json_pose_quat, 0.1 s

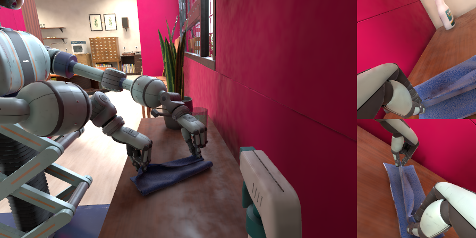R 522 -241 637, 1 0 -100, 98 -18 1, 0, tips 18 36 125, 16 53 126, 7 45 63, -10 43 56. L 696 -159 631, 14 -21 -97, -58 77 -25, 0, tips 17 -39 126, 16 -55 126, 6 -45 63, -10 -43 56. Camera 616 -838 974, 3 95 -31, 100 -5 -4
{"right": {"position": [0.522, -0.241, 0.637], "rotation": [0.005, 0.768, 0.640, 0.005], "gripper": 0.000, "thumb": [0.018, 0.036, 0.125], "index": [0.016, 0.053, 0.126], "middle": [0.007, 0.045, 0.063], "ring": [-0.010, 0.043, 0.056]}, "left": {"position": [0.696, -0.159, 0.631], "rotation": [0.036, -0.315, 0.941, -0.122], "gripper": 0.000, "thumb": [0.017, -0.039, 0.126], "index": [0.016, -0.055, 0.126], "middle": [0.006, -0.045, 0.063], "ring": [-0.010, -0.043, 0.056]}}

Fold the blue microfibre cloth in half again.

{"right": {"position": [0.521, -0.241, 0.635], "rotation": [0.003, 0.769, 0.639, 0.003], "thumb": [0.017, 0.057, 0.117], "index": [0.020, 0.033, 0.118], "middle": [0.007, 0.045, 0.062]}, "left": {"position": [0.698, -0.158, 0.631], "rotation": [0.037, -0.316, 0.940, -0.122], "thumb": [0.017, -0.060, 0.118], "index": [0.020, -0.033, 0.118]}}
